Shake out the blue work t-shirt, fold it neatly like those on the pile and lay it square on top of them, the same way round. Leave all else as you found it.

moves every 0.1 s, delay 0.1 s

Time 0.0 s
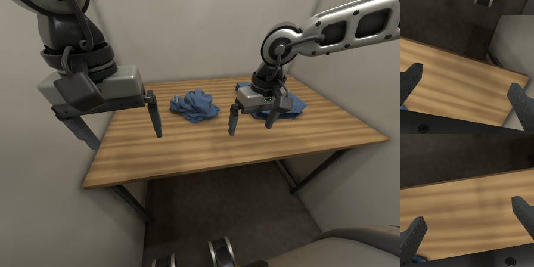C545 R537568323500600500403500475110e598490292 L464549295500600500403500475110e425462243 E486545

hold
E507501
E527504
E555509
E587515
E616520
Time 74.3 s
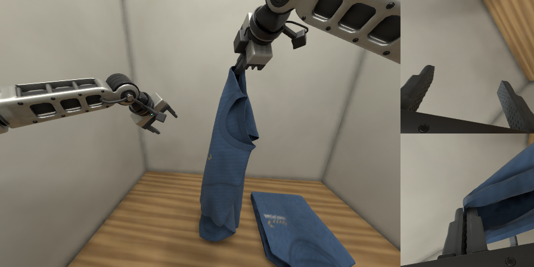C518 R528485365486547587504588453002e584498280 L467532379528559576426563478083e403511285 E503518

L502515503508512512500
R499499500 L502516502508512512500
R500499501 L503516502507512512500
L503516501507512512500
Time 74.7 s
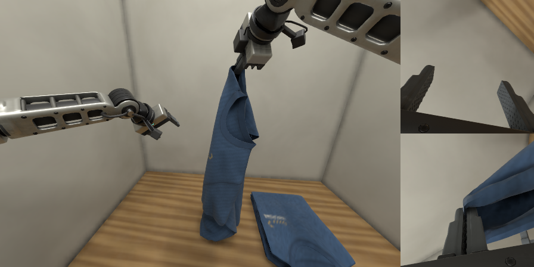C518 R528485365486547587504588453002e584498280 L468540380532555577412548502083e402515285 E503518

R501499500 L503516500507512511500
R500499500 L503516500507511511500
L503512500506509509500
L503508500504506506500
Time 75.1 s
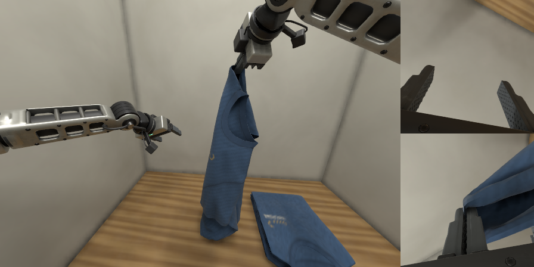C518 R528484365486547587504588453002e584498280 L469546380535553577408533519083e401517285 E503518

L502504500502503503500
hold
L500500500
hold
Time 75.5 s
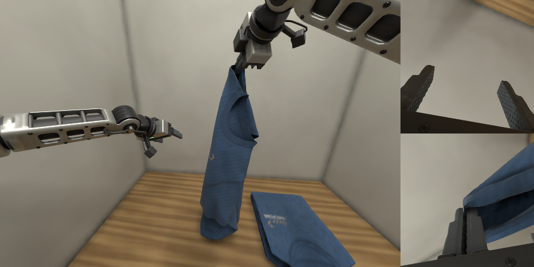C518 R528484365486547587504588453002e583498280 L470547380536553577407529524083e400518285 E503518

hold
hold
hold
hold
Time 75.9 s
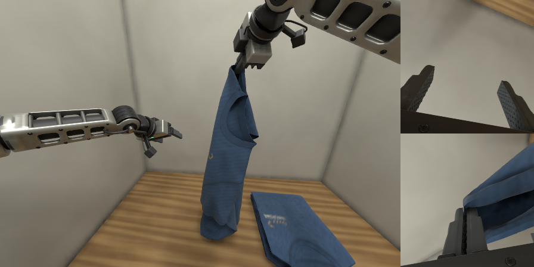C518 R528484365486547587504588453002e583498280 L470547380536553577407529524083e400518285 E503518

hold
hold
hold
hold
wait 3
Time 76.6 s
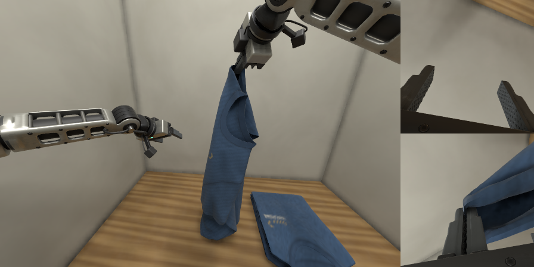C518 R528484365486547587504588453002e583498280 L470547380536553577407529523083e400518285 E503518

hold
hold
hold
hold
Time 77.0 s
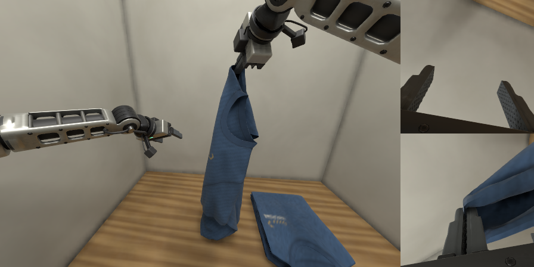C518 R528484365486547587504588453002e583498280 L470547380536553577407529523083e400518285 E503518

hold
hold
hold
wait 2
R500496499500502503500
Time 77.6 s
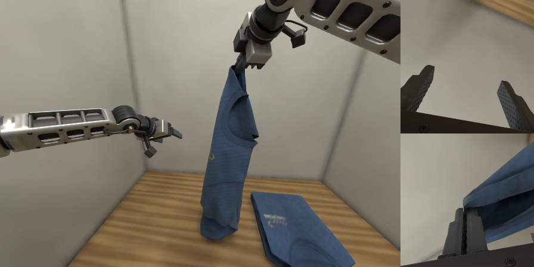C518 R528484365486547587504588453002e583498280 L470547380536553577407529523083e400518285 E503518

R500491498500505506500
R499486498499509510500
R499484498498511513500
R499483498498512514500
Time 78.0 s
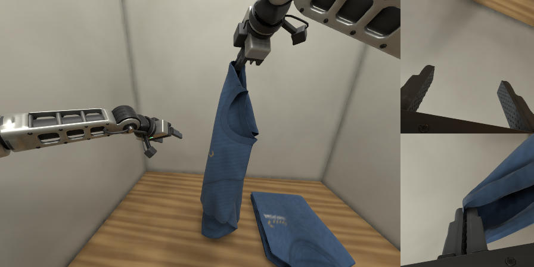C518 R528480365489547588490587452002e580495280 L470547380536553577407529523083e400518285 E503518

R500484497498513514500
R500485497498513514500
R500487498499512514500
R500489498499512514500
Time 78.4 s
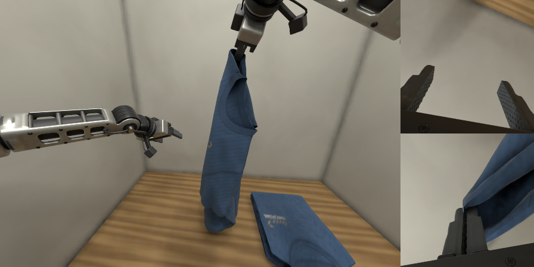C518 R528474364495548587464581453002e573492279 L470547380536553577407529523083e400518285 E503518

R500492498499513514500
R499494498499513514500
R500496498500512514500
R500497498500512514500e494495497
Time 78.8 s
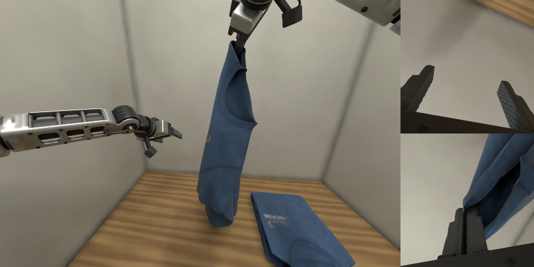C518 R528471363501549587440570461002e569490279 L470547380536553577407529523083e400518285 E503518

R501498498501512514500
R500499497501512514500
R500499498502512514500
R500499498502512515500
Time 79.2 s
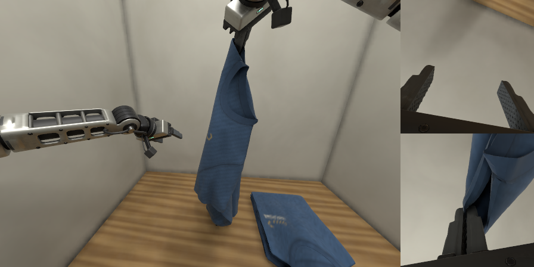C518 R528470362506549587424558472002e568489278 L470547380536553577407529523083e400518285 E503518

R500499498501512515500
R501499498501512514500
R500499498501512514500
R500499498502512514500
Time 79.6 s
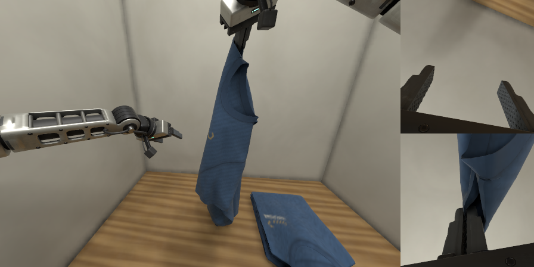C518 R528470361511550586408538490002e565488278 L470547380536553577407529523083e400518285 E503518

R500499498502512514500
R500500498502512514500
R500500498501512514500
R501500499501512515500
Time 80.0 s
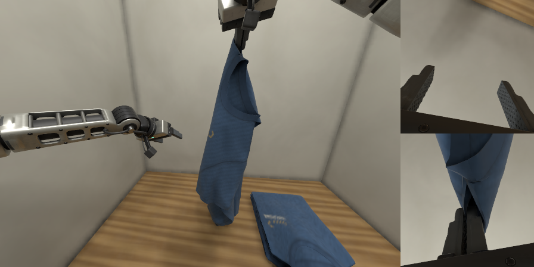C518 R528470361515550585402521505002e563488278 L470547380536553577407529523083e400518285 E503518

R500499499502512515500
R500500498502512514500
R500500498501512514500
R500499499501512514500
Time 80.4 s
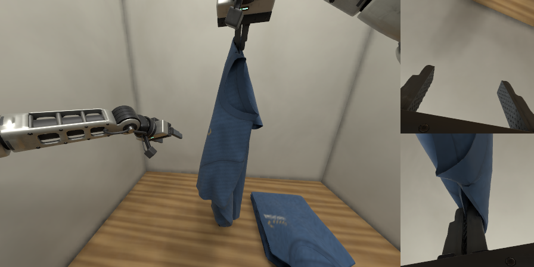C518 R528470360520553582403497525002e558488278 L470547380536553577407529523083e400518285 E503518

R499500499501511513500
R499500499501509510500e492497496
R500500499501506507500
hold
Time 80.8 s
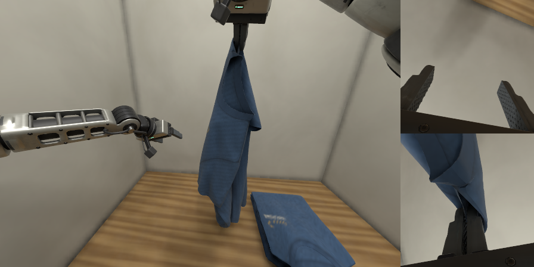C518 R528470360522556580410481539002e554487277 L470547380536553577407529523083e400518285 E503518

hold
hold
hold
hold
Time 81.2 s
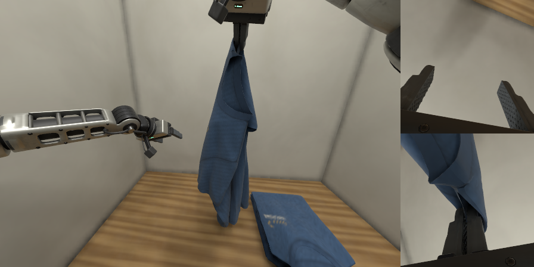C518 R528470360522556580411479540002e554487277 L470547380536553577407529523083e400518285 E503518

hold
hold
hold
hold
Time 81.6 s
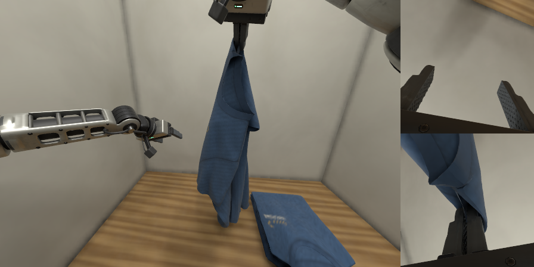C518 R528470360522556580411479540002e554487277 L470547380536553577407529523083e400518285 E503518

hold
hold
hold
hold
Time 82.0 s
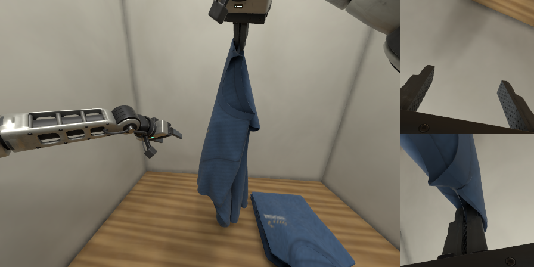C518 R528470360522556580411479540002e554487277 L470547380536553577407529523083e400518285 E503518

hold
hold
hold
hold
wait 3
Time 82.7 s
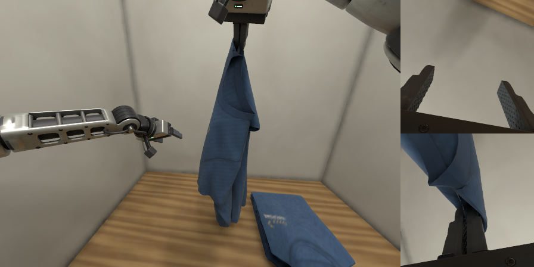C518 R528470360522556580411479540002e554487277 L470547380536553577407529523083e400518285 E503518

hold
hold
hold
hold
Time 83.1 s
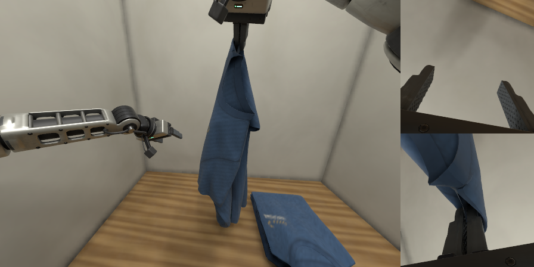C518 R528470360522556580411479540002e554487277 L470547380536553577407529523083e400518285 E503518

hold
hold
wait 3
R500500500501501501500
R500500501501502503500
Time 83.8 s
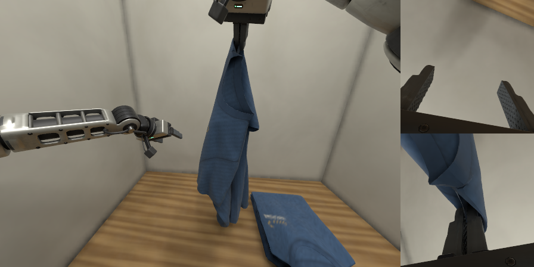C518 R528470360522556580411479540002e555487277 L470547380536553577407529523083e400518285 E503518

R500499502502504506500
R499499502504507510500
R499500501505509512500
R499500501505510513500
